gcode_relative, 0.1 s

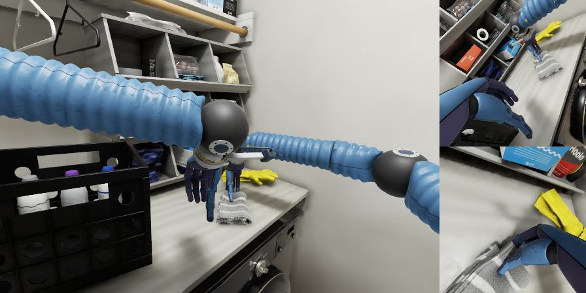R 832 126 20, -46 -1 -89, 89 1 -46, 14, tips 14 18 144, 23 48 142, 6 46 143, -11 43 138. L 489 205 173, 8 3 -100, -93 -37 -9, 58, tips 15 -5 144, 23 -77 142, 6 -78 142, -11 -78 137. Camera 26 175 432, 97 1 -24, 2 -100 5

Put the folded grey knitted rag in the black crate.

T1 G91 G1 X-1.2 Y-0.2 Z4.6 A0.0 B0.0 C0.0 S0.0
T1 M100 (thumb) 0.9 9.5 -2.0
T1 M100 (index) -1.3 -4.3 -3.0
T1 M100 (middle) -0.4 -2.2 -1.6
T2 G91 G1 X0.0 Y0.0 Z0.0 A0.0 B0.0 C0.0 S57.7
